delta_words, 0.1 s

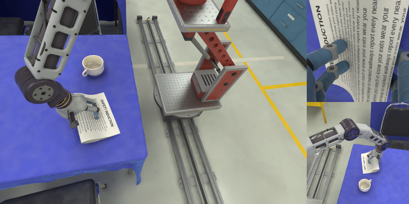R -170 604 295, 30 94 14, -85 34 -41, 28, tips 18 -23 146, 18 21 146, -18 21 146, -18 -21 146. Base. Camera 1377, 11 84 53, 99 -14 0

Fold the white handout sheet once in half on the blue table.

R left 3 up 3 near 2 open 3t500500501i500502501m500503501r500498500 B500500500
